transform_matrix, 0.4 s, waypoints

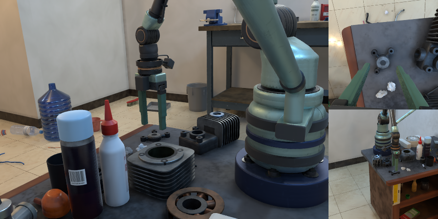R 350 -69 50, 0 0 -100, -98 19 0, 60. Camera -97 548 314, 53 -80 -29, -84 -54 -5
matrix: -0.194 -0.981 -0.003 0.350 -0.981 0.194 0.001 -0.069 0.000 0.003 -1.000 0.050; gripper: 0.060

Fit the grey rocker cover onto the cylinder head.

matrix: -0.194 -0.981 -0.003 0.350 -0.981 0.194 0.001 -0.069 0.000 0.003 -1.000 0.015
